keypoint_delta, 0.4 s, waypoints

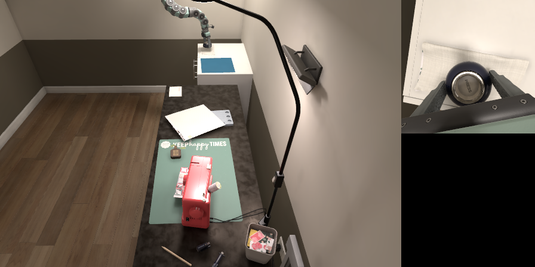R 68 1096 2680, 15 99 7, 41 0 -91, 91. Base. Camera 1148, 0 65 76, 100 0 0

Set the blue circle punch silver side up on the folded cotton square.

R499531502508500490497499507 B500500500
